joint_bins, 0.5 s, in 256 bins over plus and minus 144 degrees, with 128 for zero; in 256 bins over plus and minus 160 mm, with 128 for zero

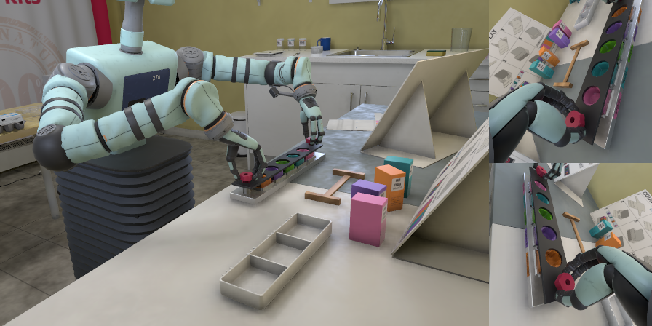R joints 68 58 -35 99 96 -85 32, 607 -180 58, -2 -1 -100, 76 64 -2, 22, tips 12 23 104, 21 58 105, 5 58 105. L joints 79 56 -51 97 90 -78 43, 622 132 58, 0 2 -100, -82 57 1, 22, tips 13 -23 104, 20 -57 106, 5 -58 105. Torso joints 131. Base. Camera 1070 -879 384, -52 79 -33, 84 54 -5

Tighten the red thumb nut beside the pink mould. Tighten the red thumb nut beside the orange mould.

140 124 112 132 122 94 209 24 128 128 128 128 128 128 128 128 128 133 116 132 97 168 101 65 24 128 128 128 128 128 128 128 128 128 128 128 128 128
